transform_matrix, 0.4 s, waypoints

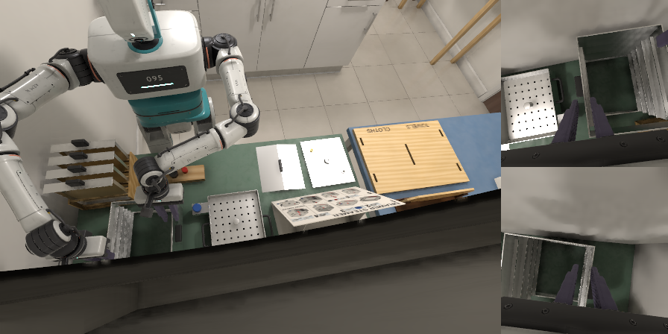R 623 -254 227, 12 -1 -99, -13 -99 0, 27. L 539 -43 221, 26 -3 -96, -13 -99 0, 25. Base. Camera 741 124 1056, -36 16 -92, 23 97 8
right matrix: 0.984 -0.133 0.118 0.623 -0.132 -0.991 -0.015 -0.254 0.119 -0.001 -0.993 0.227; gripper: 0.027
left matrix: 0.956 -0.128 0.263 0.539 -0.125 -0.992 -0.032 -0.043 0.265 -0.003 -0.964 0.221; gripper: 0.025
base: 0.000 0.000 0.000

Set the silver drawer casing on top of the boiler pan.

right matrix: 0.986 -0.142 0.085 0.632 -0.142 -0.990 -0.014 -0.272 0.086 0.002 -0.996 0.197; gripper: 0.023
left matrix: 0.957 -0.136 0.254 0.531 -0.132 -0.991 -0.033 -0.043 0.257 -0.002 -0.967 0.196; gripper: 0.028
